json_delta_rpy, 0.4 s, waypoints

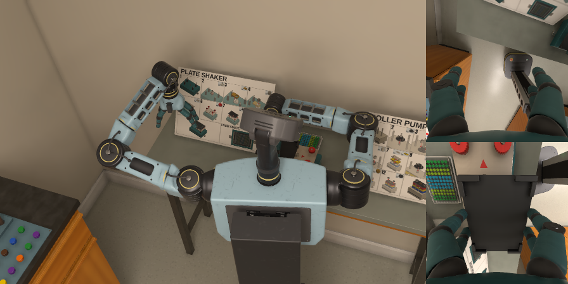R 441 4 137, 0 -1 -100, -97 26 0, 95, tips 19 -55 131, 19 56 132, -19 56 132, -19 -56 132. L 379 347 345, 0 0 -100, 0 -100 0, 112, tips 19 66 131, 19 -66 131, -19 -66 131, -19 66 131. Base. Camera -830 -96 1638, 64 17 -75, 12 -98 -12

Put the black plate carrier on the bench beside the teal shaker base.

{"right": {"position": {"x": -11.8, "y": 107.9, "z": -20.2}, "rotation": {"roll": 0.5, "pitch": -0.3, "yaw": -0.1}, "grip": 0.72, "thumb": {"thumb_x": 0.0, "thumb_y": 24.9, "thumb_z": 0.8}, "index": {"index_x": 0.0, "index_y": -37.2, "index_z": 0.0}, "middle": {"middle_x": 0.0, "middle_y": -36.2, "middle_z": 0.0}, "ring": {"ring_x": 0.0, "ring_y": 36.8, "ring_z": 0.2}}, "left": {"position": {"x": 0.3, "y": 0.3, "z": -0.2}, "rotation": {"roll": 0.0, "pitch": -0.1, "yaw": 0.1}}}
